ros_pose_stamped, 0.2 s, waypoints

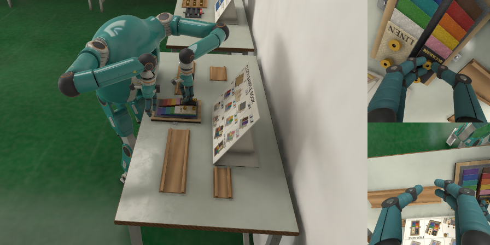R 434 -246 997, 0 1 -100, -57 82 0, 23, tips 0 -21 145, 12 19 146, -12 20 147. L 403 24 910, 0 -1 -100, -93 36 0, 7, tips 0 13 144, 12 -13 146, -12 -10 146. Base. Camera 1231 -956 1813, -50 58 -64, 75 66 1
right_pose: {position: {x: 0.4336, y: -0.2459, z: 0.9975}, orientation: {x: -0.299, y: 0.954, z: 0.003, w: 0.003}}
right_gripper: {position: 0.0234}
right_thumb: {thumb_x: 0.0000, thumb_y: -0.0210, thumb_z: 0.1452}
right_index: {index_x: 0.0115, index_y: 0.0193, index_z: 0.1463}
right_middle: {middle_x: -0.0115, middle_y: 0.0197, middle_z: 0.1466}
left_pose: {position: {x: 0.4029, y: 0.0236, z: 0.9100}, orientation: {x: 0.568, y: -0.823, z: 0.002, w: 0.003}}
left_gripper: {position: 0.0071}
left_thumb: {thumb_x: 0.0000, thumb_y: 0.0128, thumb_z: 0.1442}
left_index: {index_x: 0.0115, index_y: -0.0129, index_z: 0.1456}
left_middle: {middle_x: -0.0115, middle_y: -0.0099, middle_z: 0.1456}
base: {forward: 0.0000, left: 0.0000, turn_left: 0.000}

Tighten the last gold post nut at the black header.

right_pose: {position: {x: 0.4335, y: -0.2459, z: 0.9974}, orientation: {x: -0.299, y: 0.954, z: 0.003, w: 0.003}}
right_gripper: {position: 0.0240}
right_thumb: {thumb_x: 0.0000, thumb_y: -0.0214, thumb_z: 0.1453}
right_index: {index_x: 0.0115, index_y: 0.0198, index_z: 0.1459}
right_middle: {middle_x: -0.0115, middle_y: 0.0202, middle_z: 0.1465}
left_pose: {position: {x: 0.4027, y: 0.0233, z: 0.9098}, orientation: {x: 0.520, y: -0.854, z: 0.001, w: 0.003}}
left_gripper: {position: 0.0000}
left_thumb: {thumb_x: 0.0000, thumb_y: -0.0054, thumb_z: 0.1349}
left_index: {index_x: 0.0115, index_y: 0.0030, index_z: 0.1386}
left_middle: {middle_x: -0.0115, middle_y: 0.0027, middle_z: 0.1400}
base: {forward: -0.0001, left: 0.0001, turn_left: 0.000}
